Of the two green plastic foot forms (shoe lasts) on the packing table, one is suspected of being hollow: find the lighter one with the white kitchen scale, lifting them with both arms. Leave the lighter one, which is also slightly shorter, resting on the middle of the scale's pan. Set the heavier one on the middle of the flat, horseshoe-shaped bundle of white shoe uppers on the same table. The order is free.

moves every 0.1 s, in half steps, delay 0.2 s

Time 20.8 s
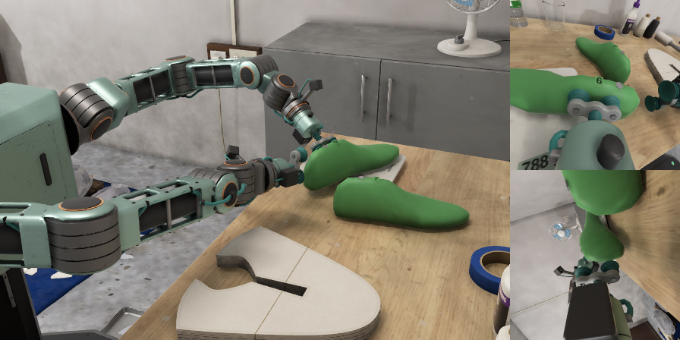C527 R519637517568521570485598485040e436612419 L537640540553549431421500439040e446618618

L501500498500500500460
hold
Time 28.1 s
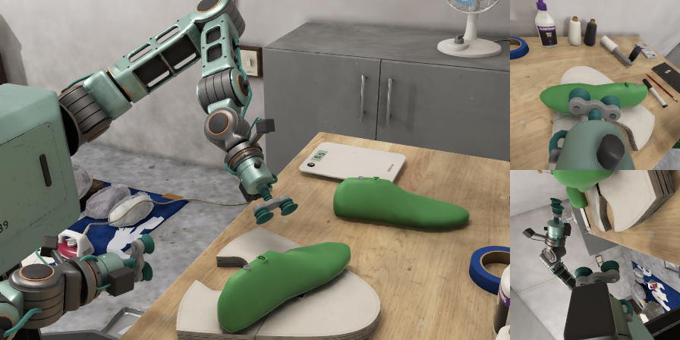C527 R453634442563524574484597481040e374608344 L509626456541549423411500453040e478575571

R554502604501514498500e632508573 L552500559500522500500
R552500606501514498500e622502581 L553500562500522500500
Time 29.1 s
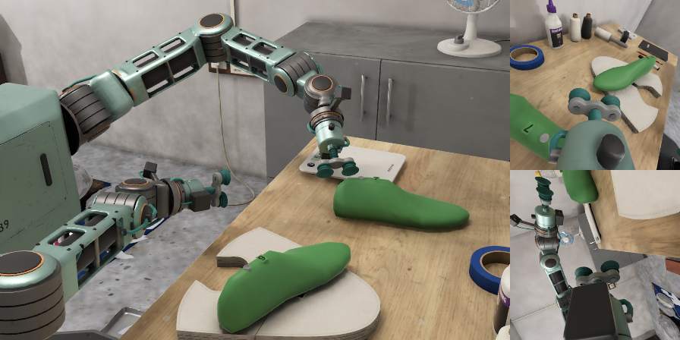C527 R486637498579521557483598487040e429612392 L538626491506548413400500494040e475587586

R625506487e515512538 L549528557502520501500
R624504486 L548534558502518501500
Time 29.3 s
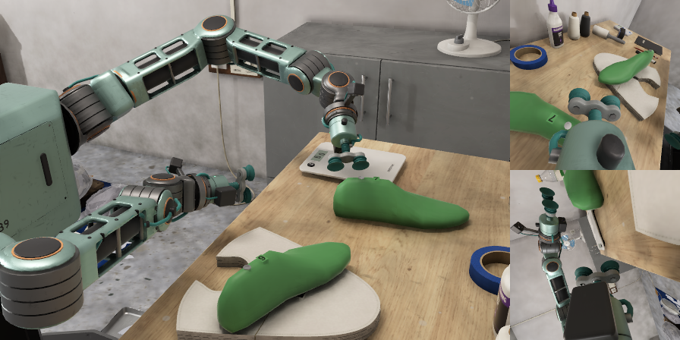C527 R499637499580522556482598487040e431612397 L544628497498548412400500502040e478588583

R619504482 L545534556500518500500
R599504484 L537528543500516500500
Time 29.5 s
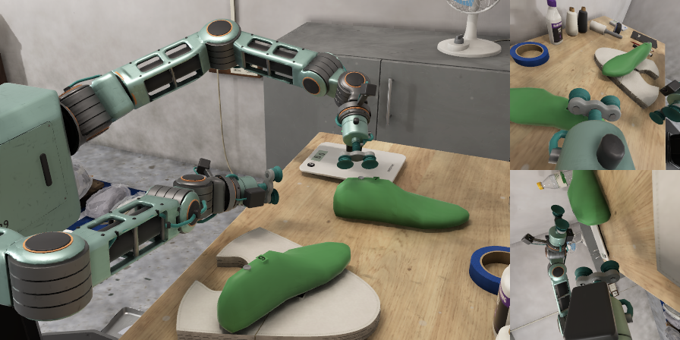C527 R513638497580522556482598487040e433613402 L550631503491549413400500510040e481591579

R573502488 L527522530500512500500
R539500491 L514510514
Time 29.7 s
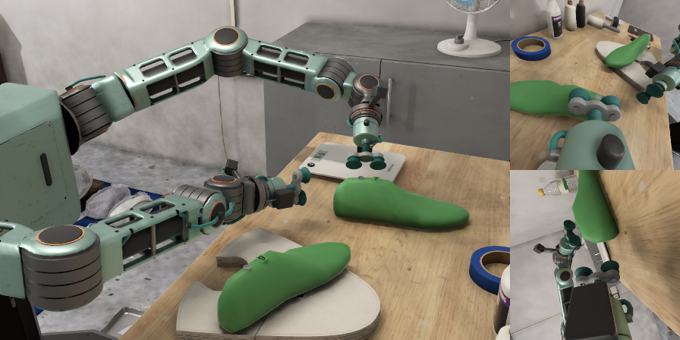C527 R525638496580522556482598487040e434614408 L555635510485549414401500517040e484595575

hold
hold
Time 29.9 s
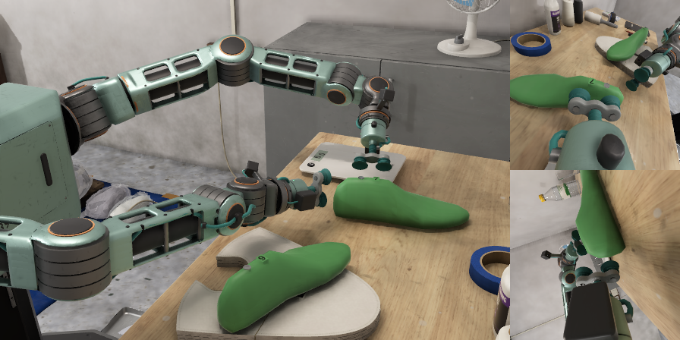C527 R532639495580522556482598487040e435615411 L557637512482549414402500520040e485598572

hold
hold
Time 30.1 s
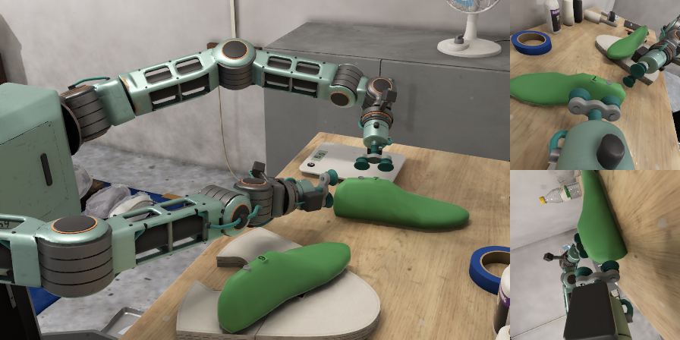C527 R532639495580522556482598487040e435615411 L557637512482549414402500520040e485598572

hold
L496518483500502500500
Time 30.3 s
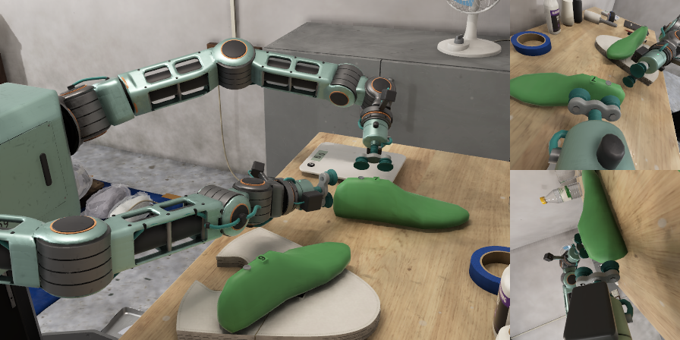C527 R532639495580522556482598487040e435615411 L557637512482549414402500520040e485598572

L493536468500504500500
L494534466
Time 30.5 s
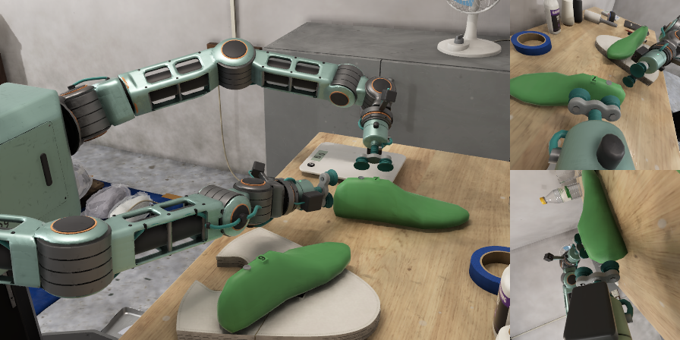C527 R532639495580522556483598487040e435615411 L557637512482549414402500520040e486598572

L496520473
L497510482
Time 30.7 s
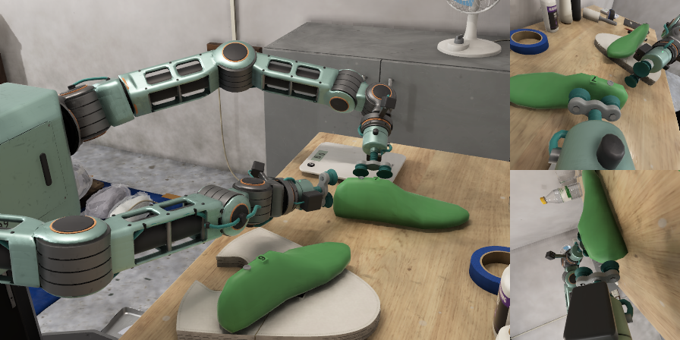C527 R532639495580522556482598487040e435615411 L556642508480549415402500522040e487600570

L499506489
hold
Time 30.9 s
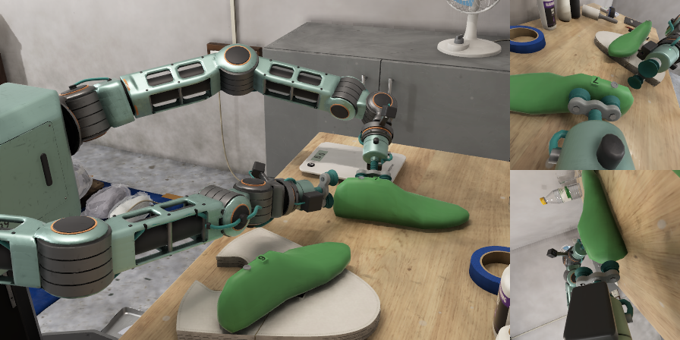C527 R532639495580522556482598487040e435615411 L556644505480549415402500522040e487601569

L500502497
L498500499500500500460
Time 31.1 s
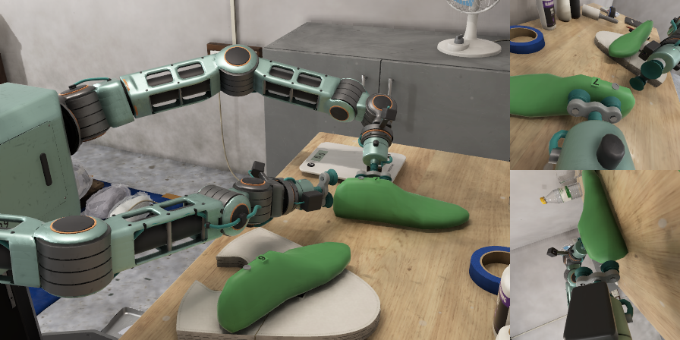C527 R532639495580522556483598487040e435615411 L556644505481549415402500522040e487601569

R500498500
hold
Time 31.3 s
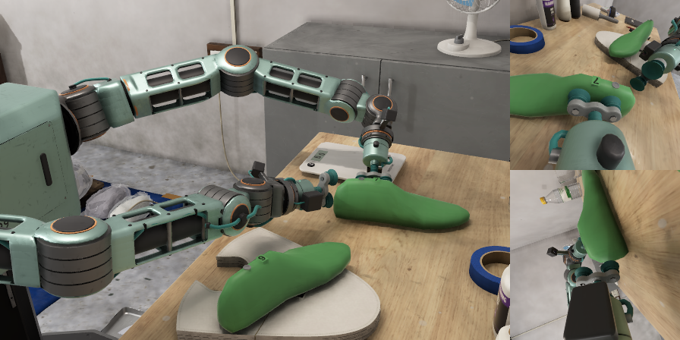C527 R532639495580522556482598487040e435615411 L556644504481549415402500522040e487601569

hold
hold
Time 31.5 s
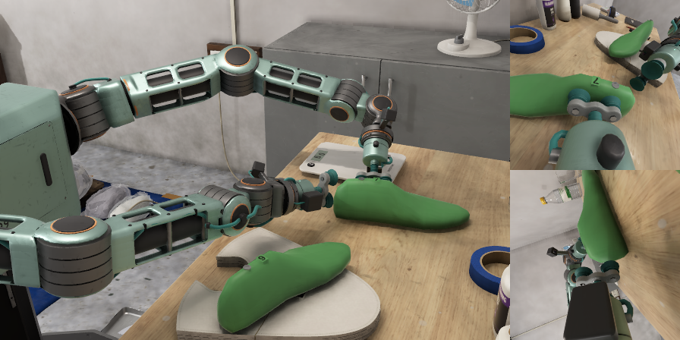C527 R532639495580522556483598487040e435615411 L556644504481548415402500522000e487601569

hold
R498500496
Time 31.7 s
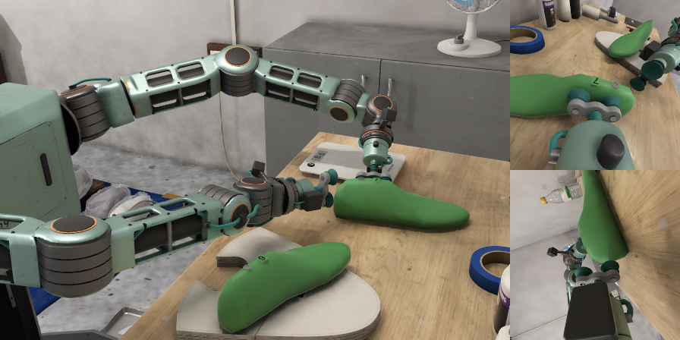C527 R533639495580522556482598487040e435615411 L556644504481548414402500522000e487601569

L497500495
hold
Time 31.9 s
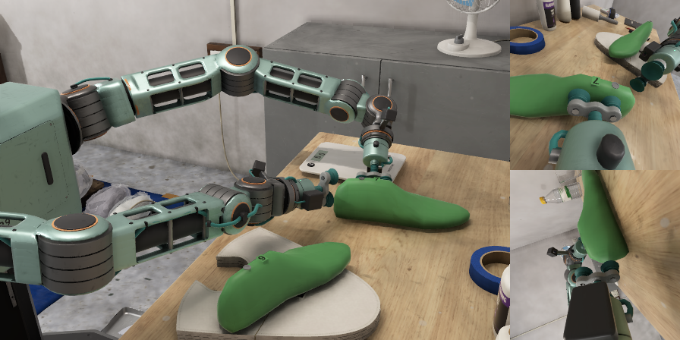C527 R533639496580522556482598487040e435614410 L556644505481547414402500522000e487600569

hold
hold
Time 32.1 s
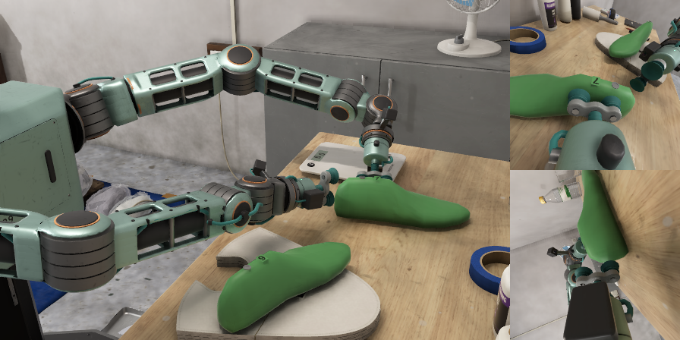C527 R533639496580522556482598487040e434614408 L557644506481547414402500522000e487599569

R512510505
R530518520
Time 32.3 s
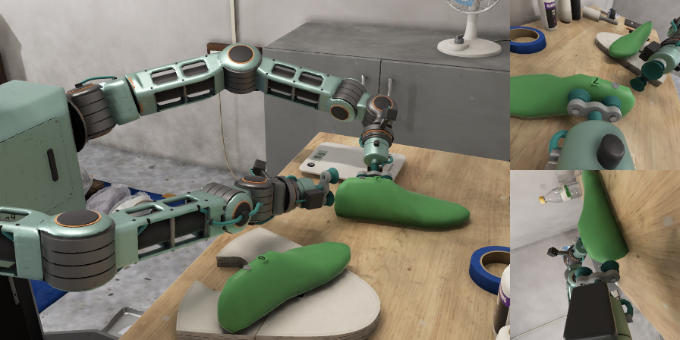C527 R533639496580522556482598487040e434614407 L557644506481547414402500522000e487599570

R532518524 L495502493
R526514522
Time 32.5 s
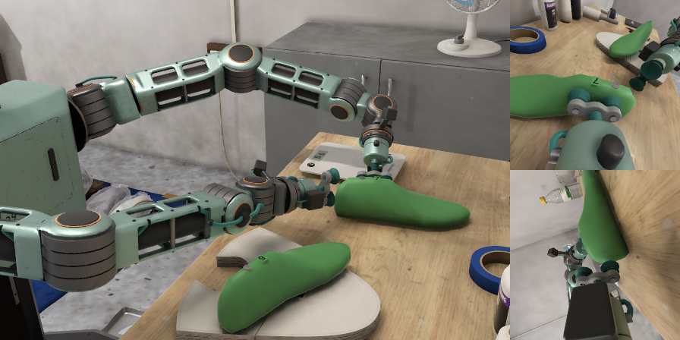C527 R535640497580522556482598487040e435616412 L556644505481548414402500521000e487598569

R518510515
R511504509 L495500496
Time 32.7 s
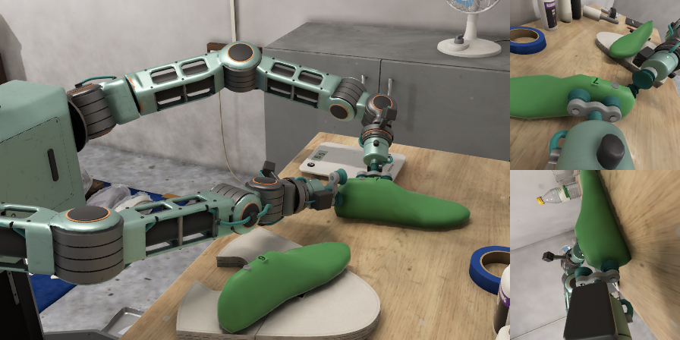C527 R539641500580522556482598487040e436617418 L556644505481548414402500521000e487598569

R503488505 L494484498501500498500
R495470503 L492462501503496500500
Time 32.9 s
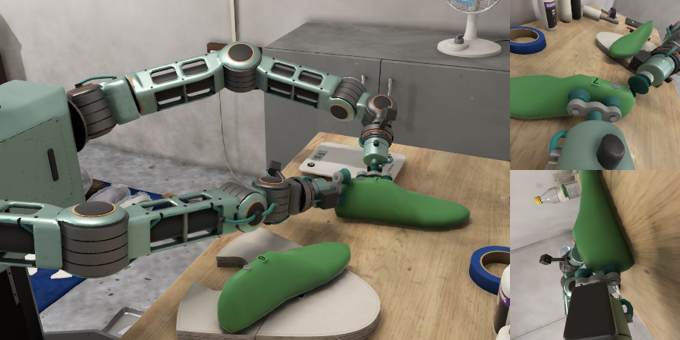C527 R541642502580522556483598487040e436617420 L556644505481548414402500521000e487598569

R484452507 L484442510500488500500
R473450514501498498500 L473438519500480497500
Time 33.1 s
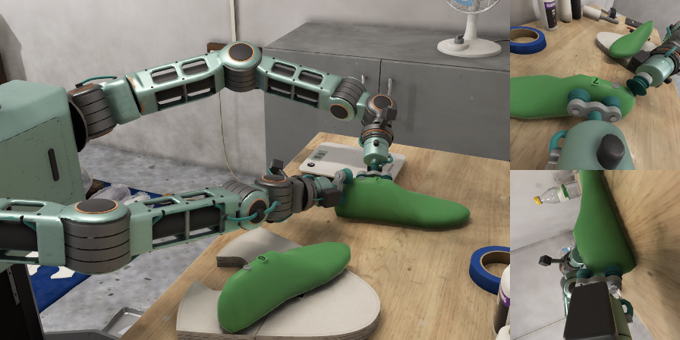C527 R542640502580522556482598487040e436615420 L556643505482549415402499520000e486596571

R469468518501494498500 L467456527500474497500
R468492520500492500500 L464480530498470499500
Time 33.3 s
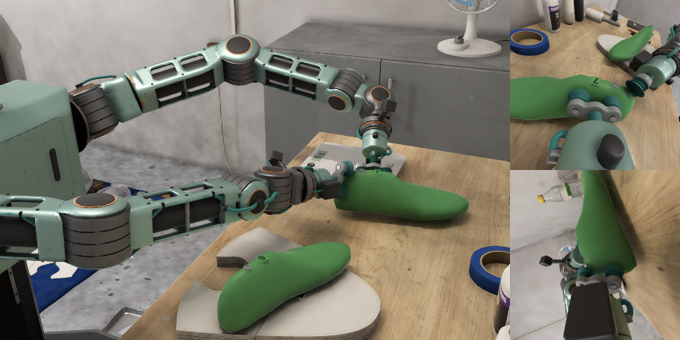C527 R540634503580522556483598487040e436612418 L555637508487549414401499514000e482591578

R472504521500492500500e505508544 L466492534497468500500
R475506524500492500500e507514548 L466494537497468500500
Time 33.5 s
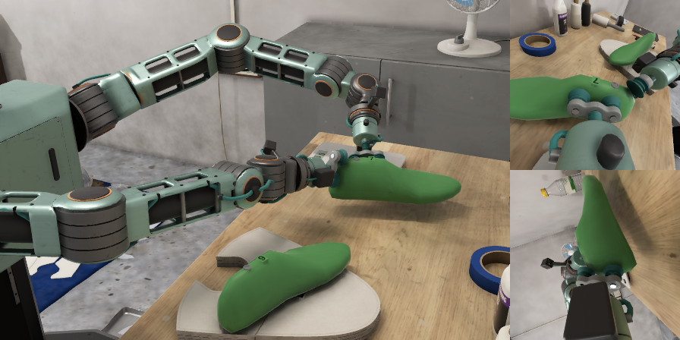C527 R537631506578521559483598487040e436610417 L551634511498550413400500503000e476589587

R477506525500492500500 L468496538499470502500
R478506526500492500500 L471498538499470502500
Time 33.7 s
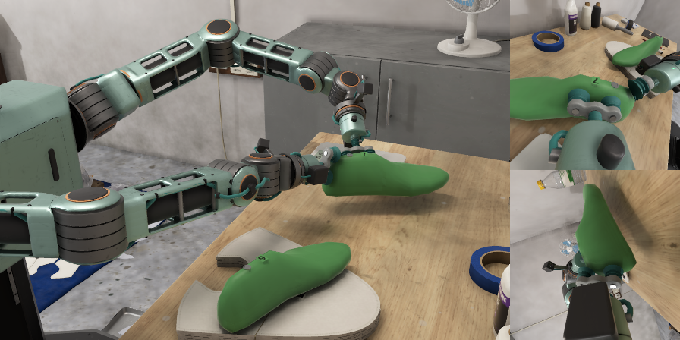C527 R534631509576521561484598487040e436611417 L547633517513549414401501486000e469590596

R481506529500492500500 L474498538497470500500
R483506533500494500500 L476498538497470500500
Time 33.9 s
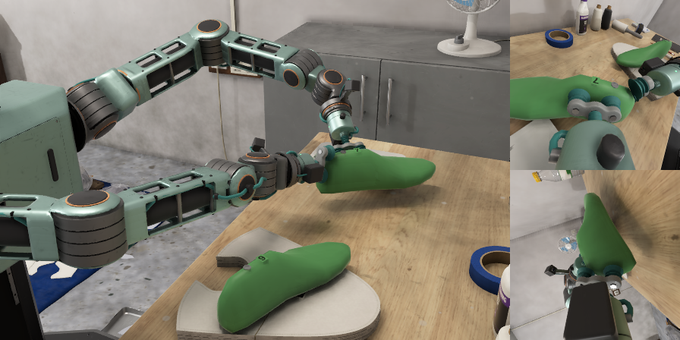C527 R532631510575521563484598486040e436611418 L544633520520550416403501477000e464593603

R485506534500494500500 L478498539497470500500
R488506537497494500500 L480502540497468500500
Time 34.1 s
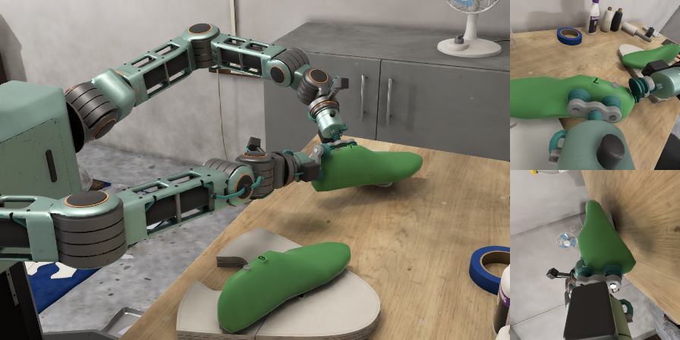C527 R529631513573521566484598486040e437612420 L541633525533549420407501462000e458598609

R491508539497494500500 L481504544496468502500
R494508545500494500500 L486504548496470502500
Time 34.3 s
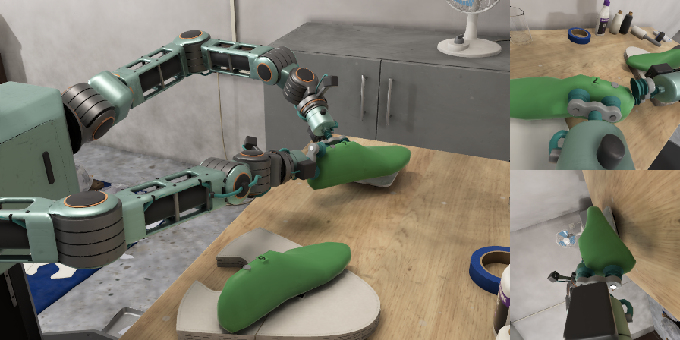C527 R528631515571521567485598486040e437612423 L538633527541549423411501454000e453606614

R495508537500494500500 L489502538497474500500
R495502522500496500500 L489496522500482500500
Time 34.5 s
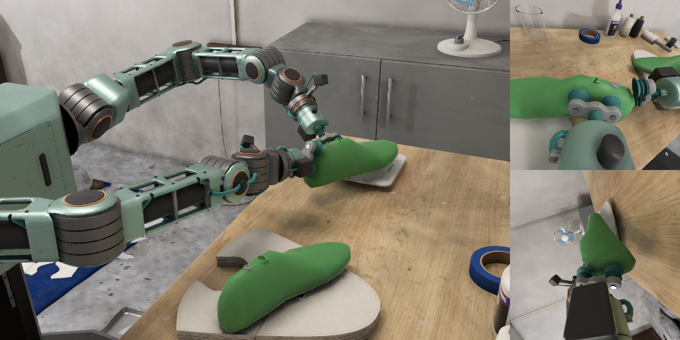C527 R527632519570521569485598485040e437612427 L536634532550549428418500443000e449614617

R495500509 L491492508500490500500e486512507
hold
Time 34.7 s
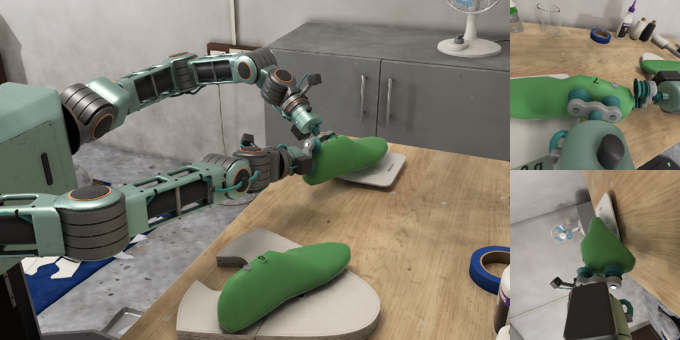C527 R527633522568522570485598484040e437612429 L535635537556549433423500436000e447618618

hold
L501494498
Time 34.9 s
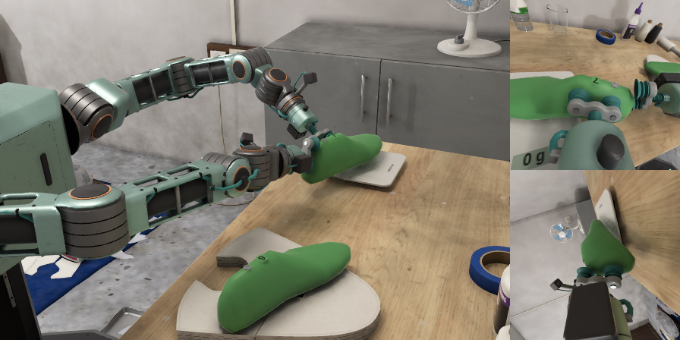C527 R526633523568521570485598484040e437612429 L534635537558549435425500433000e446618618

R499502502 L500494497
R499508502 L500502497
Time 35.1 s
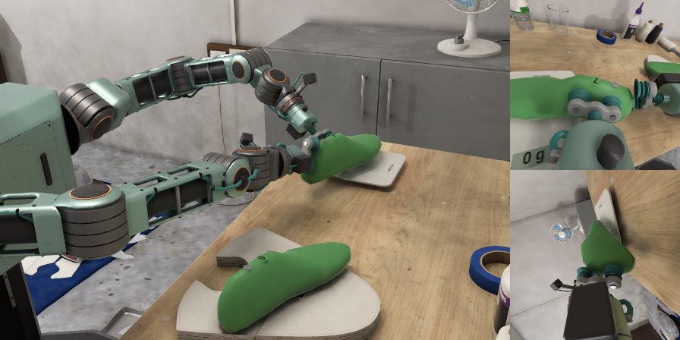C527 R526633523568522570485598484040e437612429 L534635537558549435425500434000e446618618

R499516502 L500510497
R499520502 L500514497
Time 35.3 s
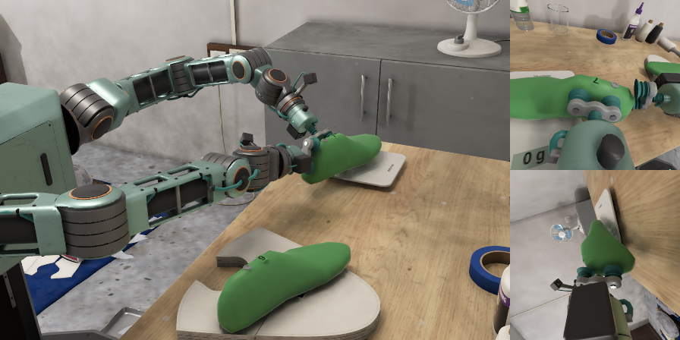C527 R526633523568521570485598485040e437613429 L534635537558549435425500433000e446618618

R497520500 L498514499
R497518500 L498512499
